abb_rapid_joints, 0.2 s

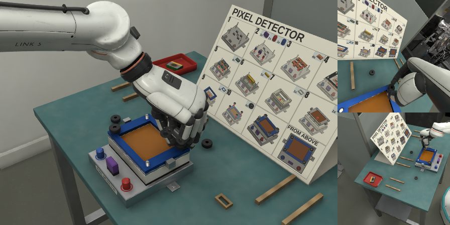R joints 6 -7 116 -55 63 57, 543 -146 96, 2 0 -100, 47 -88 0, 8, tips 22 46 176, 22 88 179, 9 64 89, -15 60 80, -31 60 73. Torso joints 355. Base. Camera 68 -517 611, 61 52 -59, 64 -77 -2
MoveAbsJ [5.7,-6.9,115.6,-54.7,63.3,57.1], vmax, fine, tool0;
g_MoveTo 8.3;
Set_thumb [22.3,46.1,176.3];
Set_index [22.0,87.7,178.7];
Set_middle [8.9,63.6,89.3];
Set_ring [-14.7,60.5,79.8];
Set_little [-31.1,59.7,72.6];
Set_torso [354.8];
Set_base [0.0,0.0,0.0];

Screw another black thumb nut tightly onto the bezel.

MoveAbsJ [2.8,-1.5,110.0,-61.3,77.9,67.8], vmax, fine, tool0;
g_MoveTo 0.0;
Set_thumb [22.6,54.5,174.0];
Set_index [23.6,76.3,175.3];
Set_middle [8.8,63.6,89.3];
Set_ring [-15.0,61.0,79.5];
Set_little [-30.4,59.6,72.5];
Set_base [0.1,0.1,0.0];
